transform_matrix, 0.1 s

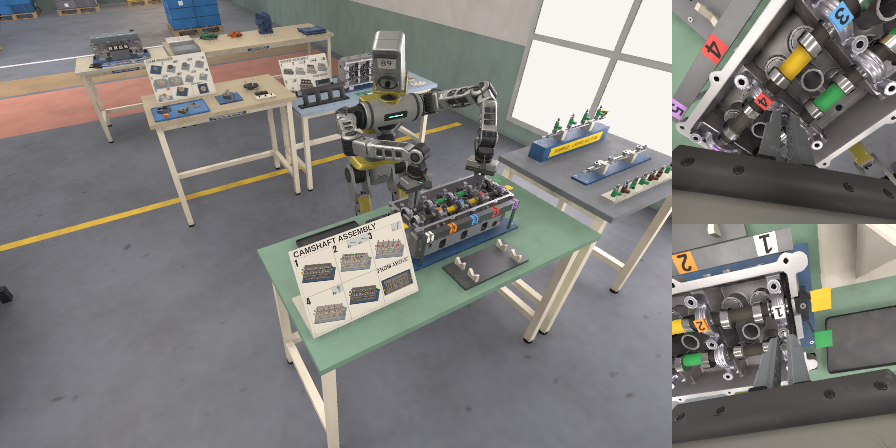R 583 -176 217, 0 0 -100, 14 -99 0, 9. L 551 145 191, 1 0 -100, -81 -58 -1, 9. Base. Camera 1554 -848 1042, -73 27 -62, 37 93 -3
right matrix: 0.990 0.138 -0.002 0.583 0.138 -0.990 -0.002 -0.176 -0.002 0.002 -1.000 0.217; gripper: 0.009
left matrix: 0.582 -0.813 0.005 0.551 -0.813 -0.582 0.002 0.145 0.002 -0.005 -1.000 0.191; gripper: 0.009
base: 0.000 0.000 0.000

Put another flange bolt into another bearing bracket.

right matrix: 0.991 0.137 -0.001 0.583 0.137 -0.991 -0.002 -0.176 -0.002 0.002 -1.000 0.214; gripper: 0.000
left matrix: 0.580 -0.815 0.000 0.550 -0.815 -0.580 0.002 0.145 -0.002 -0.001 -1.000 0.189; gripper: 0.000
